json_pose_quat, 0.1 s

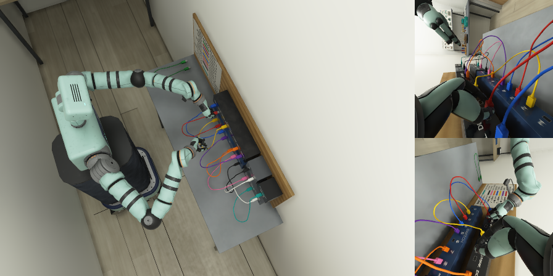R 517 -297 1130, 66 -26 -71, 37 93 0, 0, tips 13 32 105, 14 47 105, 5 36 63. L 638 -133 1091, 63 -3 -78, 10 99 4, 2, tips 15 -29 104, 15 -50 105, 6 -38 52. Base. Camera 298 -740 2576, 16 31 -94, 91 -41 2
{"right": {"position": [0.517, -0.297, 1.130], "rotation": [0.376, 0.174, 0.908, -0.069], "gripper": 0.000, "thumb": [0.013, 0.032, 0.105], "index": [0.014, 0.047, 0.105], "middle": [0.005, 0.036, 0.063]}, "left": {"position": [0.638, -0.133, 1.091], "rotation": [0.334, 0.056, 0.941, 0.002], "gripper": 0.002, "thumb": [0.015, -0.029, 0.104], "index": [0.015, -0.050, 0.105], "middle": [0.006, -0.038, 0.052]}, "base": [0.000, 0.000, 0.000]}

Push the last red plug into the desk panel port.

{"right": {"position": [0.518, -0.297, 1.130], "middle": [0.006, 0.036, 0.062]}, "left": {"position": [0.641, -0.133, 1.090], "rotation": [0.335, 0.054, 0.941, 0.003], "gripper": 0.000, "thumb": [0.015, -0.055, 0.092], "index": [0.017, -0.026, 0.094], "middle": [0.006, -0.038, 0.053]}}
